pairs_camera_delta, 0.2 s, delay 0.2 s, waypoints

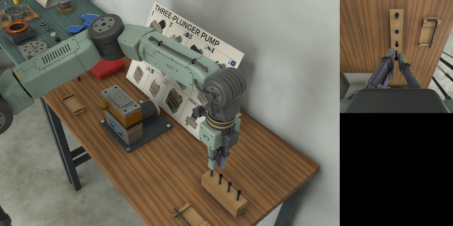R 117 125 903, 1 73 69, -79 43 -45, 9. Base. Camera 826, -1 -72 -69

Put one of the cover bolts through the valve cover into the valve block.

position x=-21 y=-72 z=-40 rotation rx=-0.2 ry=-0.3 rz=-0.5 grip=-3 | base forward=+0 left=+0 turn_left=+0.0
